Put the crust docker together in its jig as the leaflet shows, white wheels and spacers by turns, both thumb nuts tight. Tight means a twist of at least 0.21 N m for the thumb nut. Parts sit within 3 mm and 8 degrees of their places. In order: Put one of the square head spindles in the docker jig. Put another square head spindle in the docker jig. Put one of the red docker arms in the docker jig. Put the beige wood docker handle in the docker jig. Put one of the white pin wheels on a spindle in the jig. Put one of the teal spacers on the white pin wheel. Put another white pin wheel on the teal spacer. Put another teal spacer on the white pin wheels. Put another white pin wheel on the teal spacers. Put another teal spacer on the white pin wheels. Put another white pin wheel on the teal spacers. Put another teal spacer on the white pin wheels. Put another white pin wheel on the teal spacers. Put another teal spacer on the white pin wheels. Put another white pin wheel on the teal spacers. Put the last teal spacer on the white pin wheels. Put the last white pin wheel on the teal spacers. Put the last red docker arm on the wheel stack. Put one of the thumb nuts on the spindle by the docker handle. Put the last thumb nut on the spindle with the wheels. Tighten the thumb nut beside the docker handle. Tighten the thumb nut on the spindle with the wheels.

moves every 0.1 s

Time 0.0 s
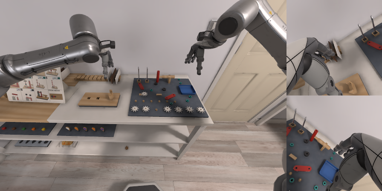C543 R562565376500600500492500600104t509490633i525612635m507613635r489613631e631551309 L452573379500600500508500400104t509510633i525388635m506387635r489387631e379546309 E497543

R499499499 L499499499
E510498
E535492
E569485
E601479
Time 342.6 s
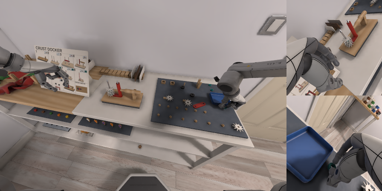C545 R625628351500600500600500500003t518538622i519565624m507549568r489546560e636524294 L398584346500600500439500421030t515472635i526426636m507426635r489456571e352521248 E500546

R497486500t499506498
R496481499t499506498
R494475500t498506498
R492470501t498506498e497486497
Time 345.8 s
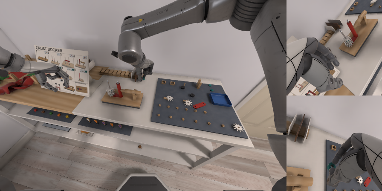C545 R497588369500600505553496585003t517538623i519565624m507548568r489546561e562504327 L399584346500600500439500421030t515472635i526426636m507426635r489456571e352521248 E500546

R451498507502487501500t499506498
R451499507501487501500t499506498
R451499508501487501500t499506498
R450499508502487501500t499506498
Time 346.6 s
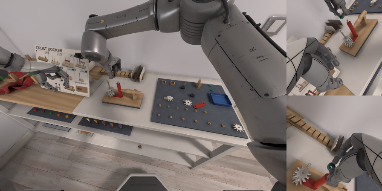C545 R456588374498600507520494598003t517538623i519565623m507548568r489546560e534512328 L399584346500600500439500421030t515472635i526426636m507426635r489456571e353521248 E500546

R473500504501492501500t499506497
R481502504501494501500t499506497
R489506503501497501500t499506498
R495510501t499506498
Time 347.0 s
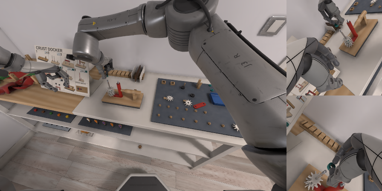C545 R446589376497600507511493599003t518538622i519565623m507548568r489546560e528516327 L399584346500600500439500421030t515472635i526426636m507426635r489456571e353521248 E500546

R499510500t498505498i500496498m500500501
R501507500t499503499i500497499m500500502r500499502
R501503499t499503499m500499504r500499503
Rt499503499m500499504r500499503
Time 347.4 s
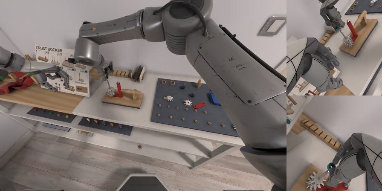C545 R446593376497600507511493599003t517538623i519565624m507548570r489546562e527518327 L399584346501600500439500421030t515472635i526426636m507426635r489456571e353521248 E500546

Rt499503499r500499503
Rt499503499m500500502
Rt499503499
Rt499503499
Rt499503499
R502498499t499503499
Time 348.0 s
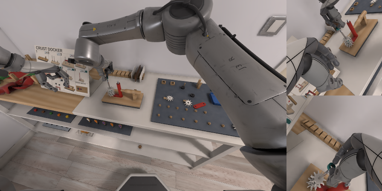C545 R446593376497600507511493599003t517538623i519565624m507547573r489545565e527518327 L399584346501600500439501421030t515472635i526426636m507426635r489456571e353521248 E500546

Rt499503499
Rt499503499
R501499498t499503499
Rt499503499
Rt499503499
R502500499t499503499
R502502498t499503499
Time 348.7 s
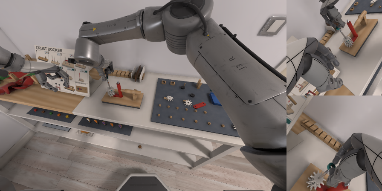C545 R446593376497600507511493599003t517538623i519565624m507547573r489545565e527518327 L399584346501600500439501421030t515472635i526426636m507426635r489456571e353521248 E500546

R502503498t499503499
R502502498t499503499
R502501498t499503499
Rt499503499
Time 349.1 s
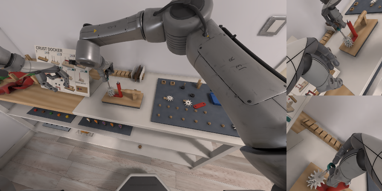C545 R446594376497600507511493599003t517538623i519565624m507547573r489545565e527519328 L399584346501600500439501421030t515472635i526426636m507426635r489456571e353521248 E500546

Rt499503499
Rt499503499
Rt499503499
Rt499503499
R501500499t499503499
Rt499503499
R502501499t499503499
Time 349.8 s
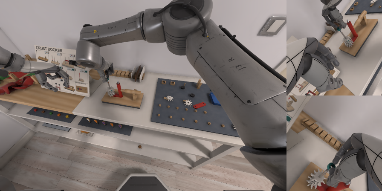C545 R446594376497600507511493599003t517538623i519565624m507547573r489545565e527519328 L399584346501600500439501421030t515472635i526426636m507426635r489456571e353521248 E500546

R502501499t499503499
R501501499t499503499
R501501499t499503499
R501502499t499503499
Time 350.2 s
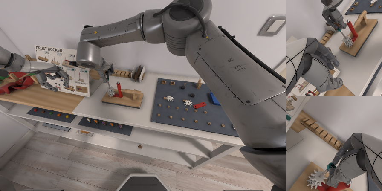C545 R446595376497600507511493599003t517538623i519565624m507547573r489545565e527519328 L399584346501600500439501421030t515472635i526426636m507426635r489456571e353521248 E500546

R501502498t499503499
R501502498t499503499
R502502499t499503499
R502502499t499503499
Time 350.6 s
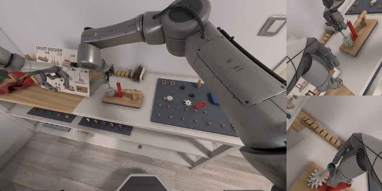C545 R446597376497600507511493599003t517538623i519565624m507547573r489545565e527520328 L399584346501600500439501421030t515472635i526426636m507426635r489456571e353521248 E500546

Rt499503499
Rt499503499
Rt499503499
Rt499503499
R501499499t499503499
R501500499t499503499
R501501499t499503499
R501502499t499503499
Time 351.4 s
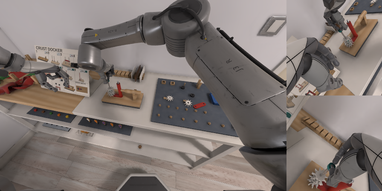C545 R446597376497600507511493599003t517538623i519565624m507547573r489545565e527520328 L399584346501600500439501421030t515472635i526426636m507426635r489456571e353521248 E500546

Rt499503499
R501501499t499503499
R501501499t499503499
Rt499503499
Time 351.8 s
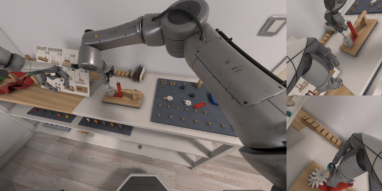C545 R446599376497600507511493599003t517538623i519565624m507547573r489545565e527521328 L399584346501600500439501421030t515472635i526426636m507426635r489456571e353521248 E500546

R501500499t499503499
Rt499503499
Rt499503499
Rt499503499
Rt499503499
Rt499502499i500498499
